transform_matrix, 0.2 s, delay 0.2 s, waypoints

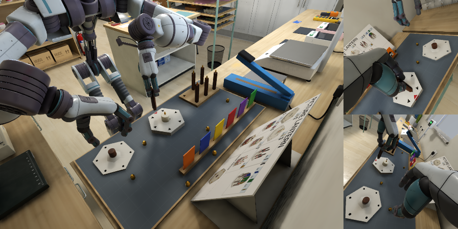R 742 -326 214, 0 0 -100, 17 99 0, 62, tips 21 17 153, 30 99 155, 5 99 155. L 607 -61 169, -1 0 -100, -89 46 1, 8, tips 22 -43 153, 30 -70 154, 5 -73 154. Base. Camera 1161 -437 610, -57 49 -66, 70 71 -7
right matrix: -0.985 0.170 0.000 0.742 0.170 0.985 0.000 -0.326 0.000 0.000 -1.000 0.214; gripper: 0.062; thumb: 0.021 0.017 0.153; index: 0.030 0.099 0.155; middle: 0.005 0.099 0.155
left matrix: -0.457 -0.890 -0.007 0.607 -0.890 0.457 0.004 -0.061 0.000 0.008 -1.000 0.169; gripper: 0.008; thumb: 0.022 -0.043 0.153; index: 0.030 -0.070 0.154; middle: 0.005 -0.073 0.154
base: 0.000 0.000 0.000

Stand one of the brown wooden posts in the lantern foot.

right matrix: -0.984 0.180 0.001 0.742 0.180 0.984 0.007 -0.326 0.001 0.007 -1.000 0.214; index: 0.030 0.098 0.155
left matrix: -0.490 -0.872 0.002 0.607 -0.872 0.490 0.000 -0.079 -0.001 -0.001 -1.000 0.151; gripper: 0.000; thumb: 0.023 -0.058 0.148; index: 0.029 -0.062 0.151; middle: 0.006 -0.066 0.151
